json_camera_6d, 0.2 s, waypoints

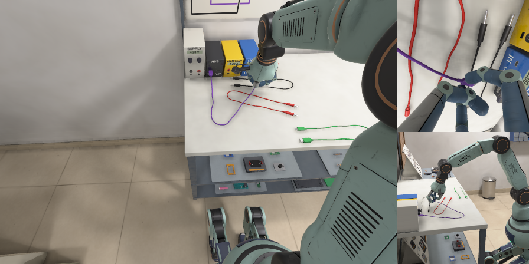R 229 -184 620, 15 28 95, 44 -88 19, 21, tips 0 27 99, 13 5 130, -13 5 130. Base. Camera 451, 0 -55 -84
{"arm": {"position": [0.229, -0.184, 0.620], "rotation": [-0.887, -0.390, 0.249, 0.439, -0.878, 0.189], "gripper": 0.021, "thumb": [0.000, 0.027, 0.099], "index": [0.013, 0.005, 0.130], "middle": [-0.013, 0.005, 0.130]}, "base": [0.000, 0.000, 0.000]}

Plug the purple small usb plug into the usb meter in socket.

{"arm": {"position": [0.222, -0.190, 0.623], "rotation": [-0.945, -0.275, 0.176, 0.305, -0.935, 0.182], "gripper": 0.006, "thumb": [0.000, 0.027, 0.099], "index": [0.005, 0.004, 0.125], "middle": [-0.005, 0.005, 0.125]}, "base": [0.000, 0.000, 0.000]}
